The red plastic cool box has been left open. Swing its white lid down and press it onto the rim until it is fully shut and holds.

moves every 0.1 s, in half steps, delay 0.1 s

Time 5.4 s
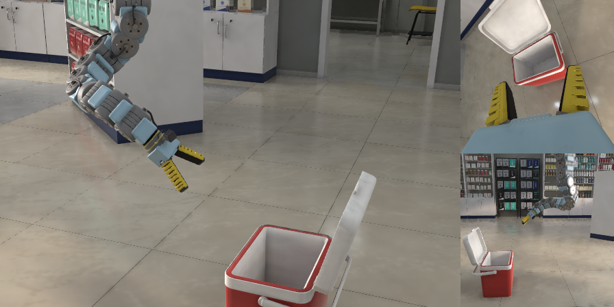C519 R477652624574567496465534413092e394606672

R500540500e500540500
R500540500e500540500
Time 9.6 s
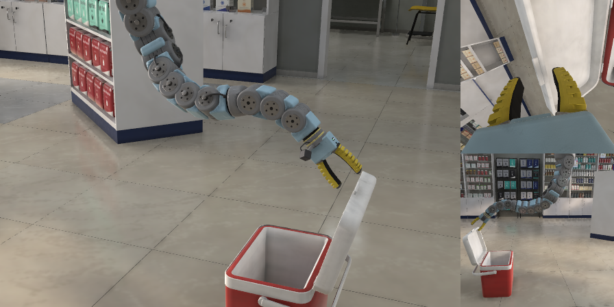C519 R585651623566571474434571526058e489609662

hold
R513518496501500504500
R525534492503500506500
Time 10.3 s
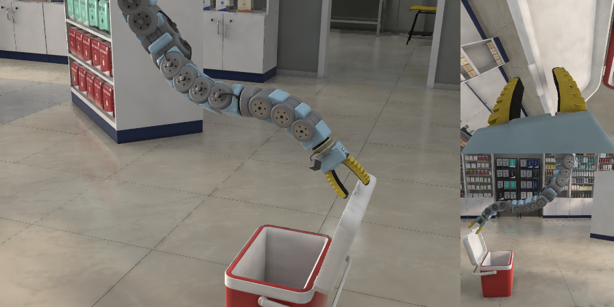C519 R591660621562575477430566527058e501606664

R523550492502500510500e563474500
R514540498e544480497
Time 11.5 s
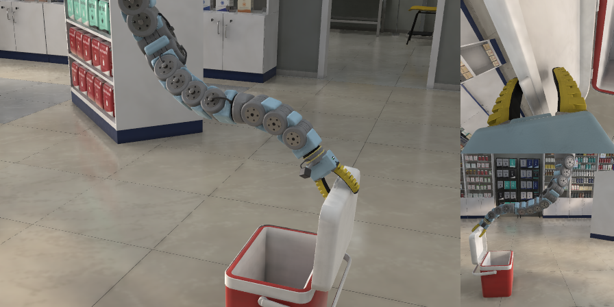C519 R582666625562575476430566527058e490612664

R426506529499500494500e405530492
R424506531501500492500e400530496
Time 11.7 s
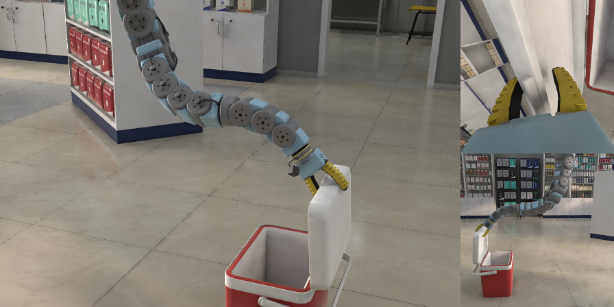C519 R575666628563573474432568526057e480615663

R420508532501500492500
R417516534498498490500
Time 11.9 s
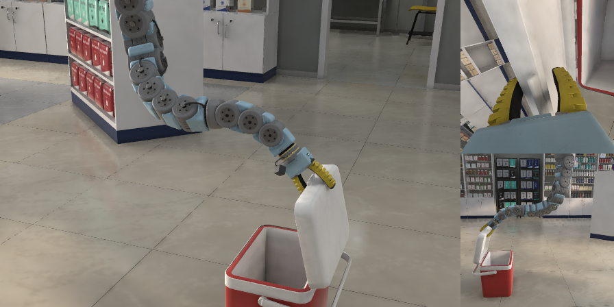C519 R566666631565571473434571526057e468618663

R415528535498498488500
R414538533498498488500
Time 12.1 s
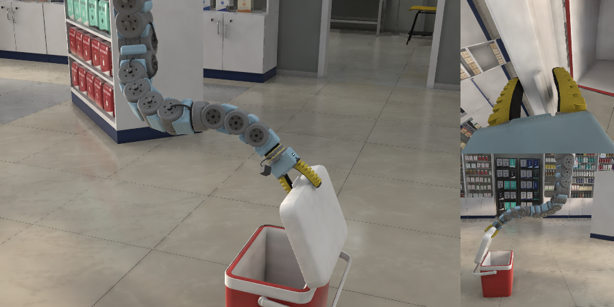C519 R557667635568568472436573525058e457621663

R418544532498498490500
R426550529499498492500
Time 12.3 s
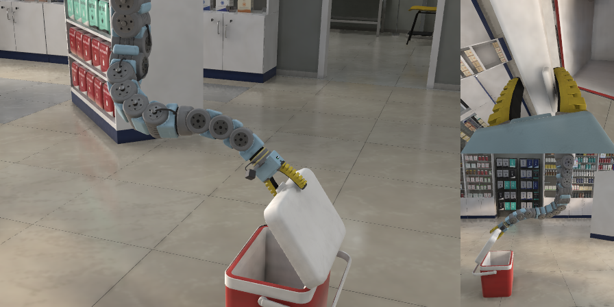C519 R547671639570565472439576523058e445625666

R429562526499500494505
R439564522499500494500
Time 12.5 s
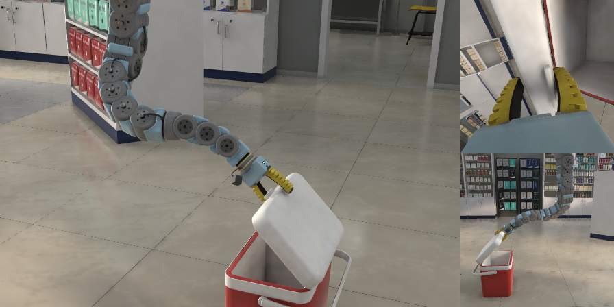C519 R539677642572563472441578523058e436629670

R445570521499500496507
R454568516499500496500
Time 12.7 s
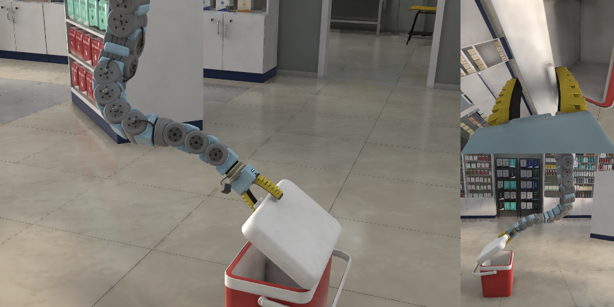C519 R532684645574561471443579522063e429633675

R464564514499500496505e475538543
R471560511e487536543
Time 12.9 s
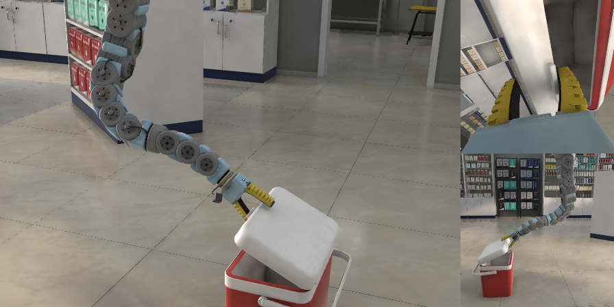C519 R527692647575560471445580522069e425637679

R477554510e493528534
R485546507e500520522
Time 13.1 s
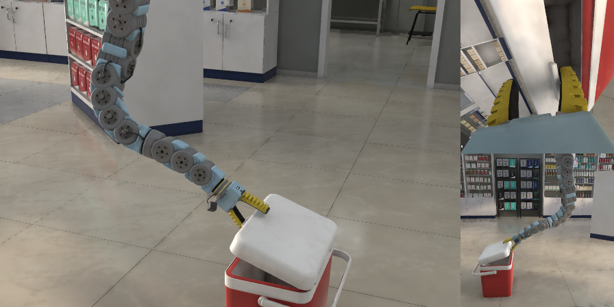C519 R523699648575559471445581522075e423642684

R487540504e501516516
R487532504e498512512
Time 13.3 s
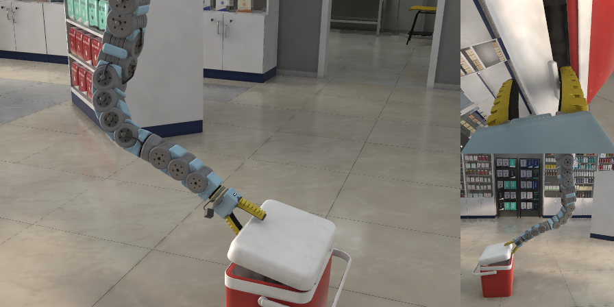C519 R521704649576559471445581522075e423644686

R487524506e496508511
R487520506e495506507
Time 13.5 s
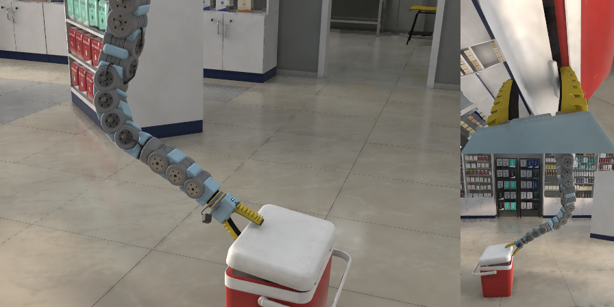C519 R520708649575559471445581522075e423646687

R488518504e495504505
R488516504
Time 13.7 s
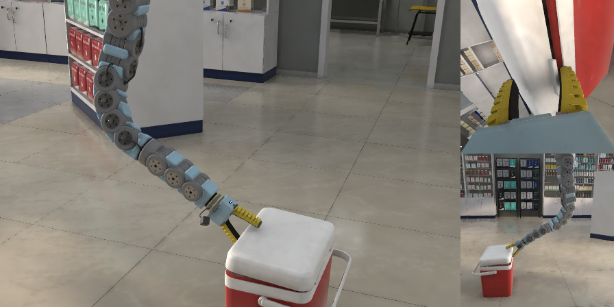C519 R518711650576559471445581522075e422646688

R488514504
R490514504
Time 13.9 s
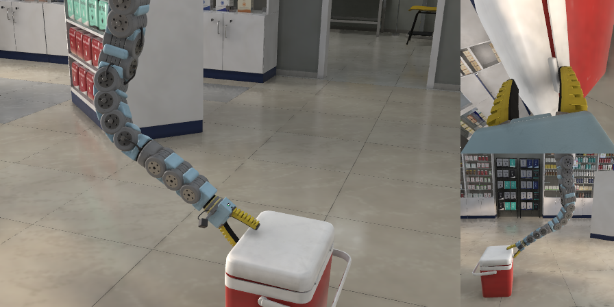C519 R517713651575559471445581522075e422647688

R490514504
R492514503
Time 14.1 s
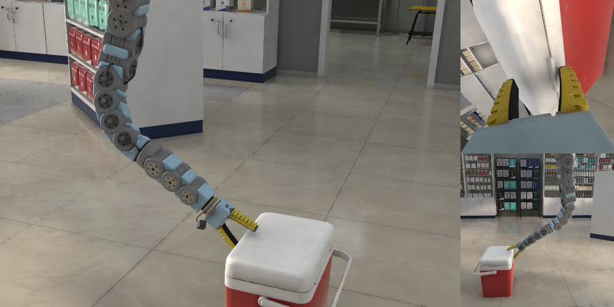C519 R516714651575559471445581522075e421647688

R490518504
R492520503
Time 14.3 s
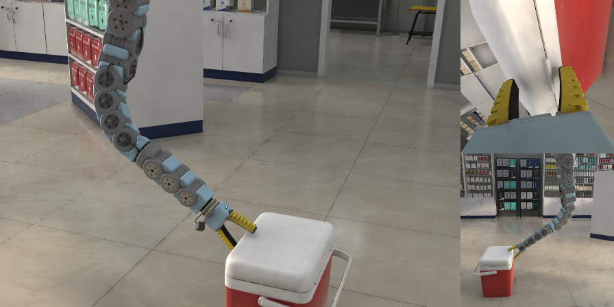C519 R515716652575559471445581522075e421647688

R494516501
R498510500
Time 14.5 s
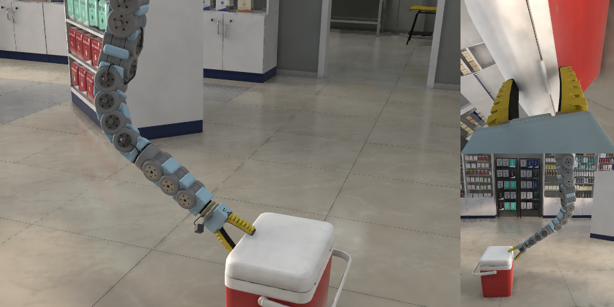C519 R514718652575559471445581522076e421648688

hold
R498506500500500502500
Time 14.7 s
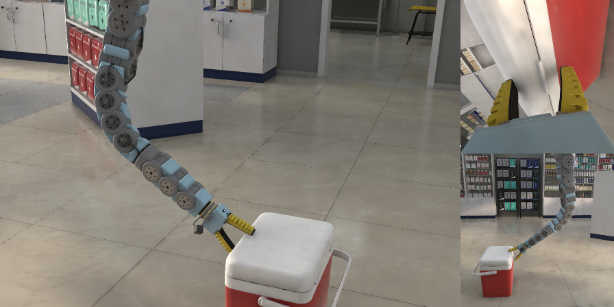C519 R514718652576558471446581521077e421648688

hold
R496500501501500504516
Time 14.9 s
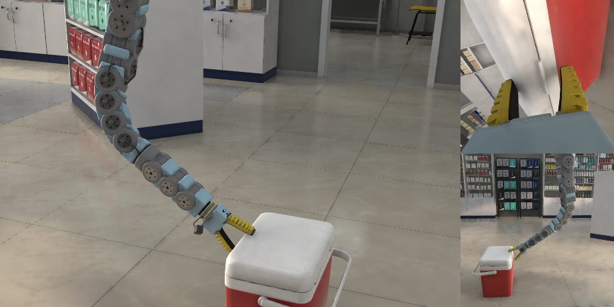C519 R514718652576558471446582521077e421648688

R487476504
R475448510
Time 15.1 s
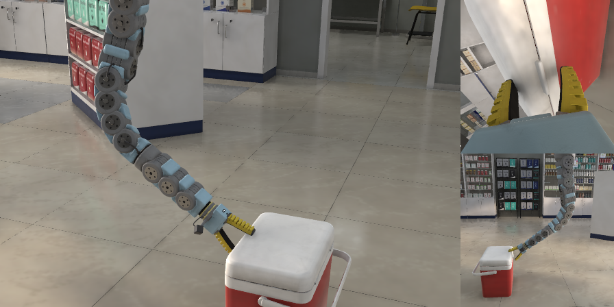C519 R514718652575559471445581521082e421648688

R452436518e438480543
R433432525
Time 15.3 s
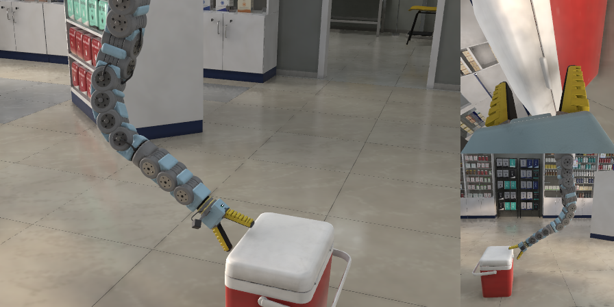C519 R511712653575559470445581521092e417647692

R426432531
R428442530
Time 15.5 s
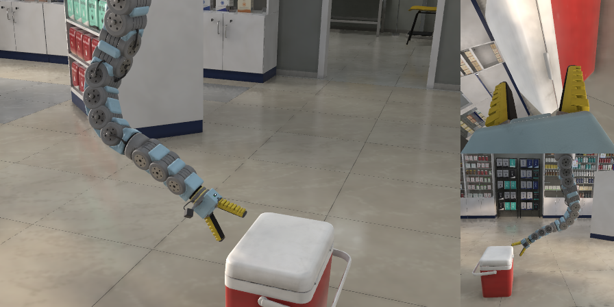C519 R504705655574560470444580521092e409644699

R443452526
R461466521
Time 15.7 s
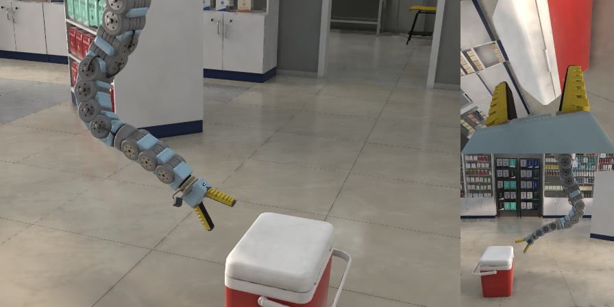C519 R496698658574560470444580522092e400640703

R480484512
hold
